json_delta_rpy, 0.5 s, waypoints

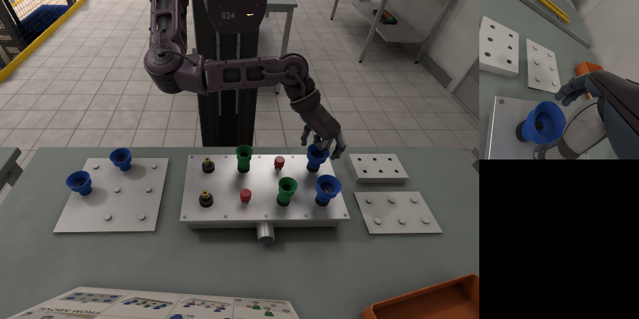R 511 127 134, 8 0 -100, 70 72 6, 63, tips 13 2 104, 20 77 105, 6 77 105, -9 34 53, -18 33 49. Base. Camera 914 -160 583, -65 15 -74, 19 98 3

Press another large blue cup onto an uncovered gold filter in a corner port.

{"arm": {"position": {"x": -21.0, "y": -87.7, "z": 29.8}, "rotation": {"roll": -0.1, "pitch": 0.1, "yaw": 0.0}, "grip": 0.77, "thumb": {"thumb_x": 0.1, "thumb_y": -0.1, "thumb_z": 0.1}, "index": {"index_x": 0.0, "index_y": 0.3, "index_z": 0.1}, "middle": {"middle_x": 0.1, "middle_y": 0.0, "middle_z": 0.0}, "ring": {"ring_x": 0.0, "ring_y": -1.2, "ring_z": 2.4}, "little": {"little_x": -0.2, "little_y": 0.1, "little_z": 1.4}}, "base": {"forward": -0.2, "left": -0.1, "turn_left": 0.0}}
